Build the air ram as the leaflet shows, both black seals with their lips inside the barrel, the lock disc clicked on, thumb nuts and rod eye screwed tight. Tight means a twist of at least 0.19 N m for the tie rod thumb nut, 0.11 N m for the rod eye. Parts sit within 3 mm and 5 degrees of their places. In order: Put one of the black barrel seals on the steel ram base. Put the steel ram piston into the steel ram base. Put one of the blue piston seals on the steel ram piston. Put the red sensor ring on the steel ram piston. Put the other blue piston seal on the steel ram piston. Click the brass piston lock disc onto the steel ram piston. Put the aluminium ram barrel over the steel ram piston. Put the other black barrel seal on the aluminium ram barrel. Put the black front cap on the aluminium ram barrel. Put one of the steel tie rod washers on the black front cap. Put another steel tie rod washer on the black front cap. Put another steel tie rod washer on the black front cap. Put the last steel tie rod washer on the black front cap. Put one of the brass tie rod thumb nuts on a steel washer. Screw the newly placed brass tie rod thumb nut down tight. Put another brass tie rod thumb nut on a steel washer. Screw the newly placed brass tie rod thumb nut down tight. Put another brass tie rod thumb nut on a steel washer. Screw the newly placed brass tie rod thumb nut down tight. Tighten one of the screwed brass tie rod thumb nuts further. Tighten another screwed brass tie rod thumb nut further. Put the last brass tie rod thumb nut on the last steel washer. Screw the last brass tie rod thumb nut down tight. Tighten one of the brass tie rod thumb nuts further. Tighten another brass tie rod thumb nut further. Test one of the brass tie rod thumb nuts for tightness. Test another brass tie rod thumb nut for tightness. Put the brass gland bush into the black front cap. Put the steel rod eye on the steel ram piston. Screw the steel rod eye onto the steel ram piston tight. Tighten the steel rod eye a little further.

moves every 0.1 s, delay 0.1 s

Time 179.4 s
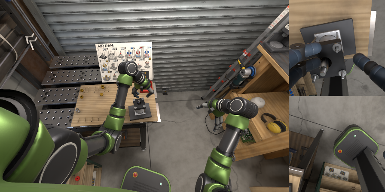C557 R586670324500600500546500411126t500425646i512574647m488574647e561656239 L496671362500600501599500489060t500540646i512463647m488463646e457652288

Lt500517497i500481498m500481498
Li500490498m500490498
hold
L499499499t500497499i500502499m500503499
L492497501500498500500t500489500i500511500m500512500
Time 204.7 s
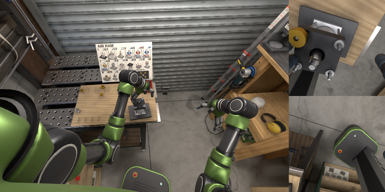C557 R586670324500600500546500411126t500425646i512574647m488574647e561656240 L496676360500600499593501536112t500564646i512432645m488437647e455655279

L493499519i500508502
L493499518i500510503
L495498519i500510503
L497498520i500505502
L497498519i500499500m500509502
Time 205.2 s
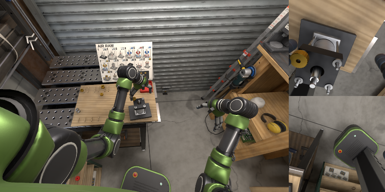C557 R586670324500600500546500411126t500425646i512574647m488574647e562656240 L493676368500600499593500536112t500564646i512439647m488429645e456653284

L495499514m500511503
L490499501m500511503
L486499487m500504501
L491499474m500499500
L500498467
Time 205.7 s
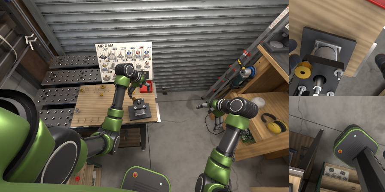C557 R586670323500600500546500411126t500425646i512574647m488574647e561656239 L490675369500600500593500536108t500564646i512438647m488440647e455652286

L510499465
L516500468
L518500480m500499500
L517500493
L509500505
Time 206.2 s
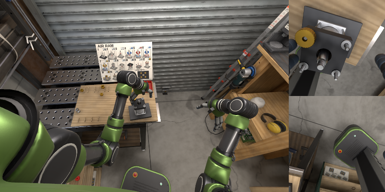C557 R586670324500600500546500411126t500425646i512574647m488574647e561656240 L495675358500600500593500535109t500564646i512438647m488438647e454655277

L501499512
L495499516i500501500
L494498519
L493499520i500508502
L493499519i500510502
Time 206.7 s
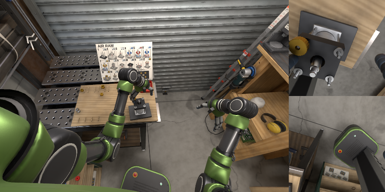C557 R586670324500600500546500411126t500425646i512574647m488574647e562656240 L495675364500600499593500536113t500564646i512430645m488437647e456654281

L495499520i500510502
L497498521
L497498519i500499500m500509502
L495499513m500511502
L490499500i500497500m500511502
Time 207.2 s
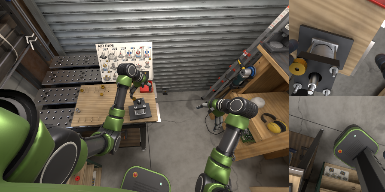C557 R586670324500600500546500411126t500425646i512574647m488574647e562656240 L493675371500600499593500536110t500564646i512439647m488434646e456652287

L486499487m500504501
L491499474m500499500
L500499467m500497500
L510500465
L516500468
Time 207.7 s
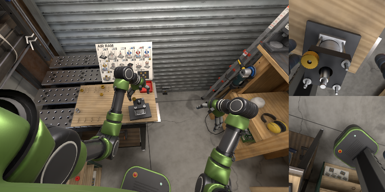C557 R586670324500600500546500411126t500425646i512574647m488574647e561656239 L490675364500600500594500535109t500564646i512437647m488438647e455654282

L518500480
L517499493
L509499505
L501499512
L495499516i500501500
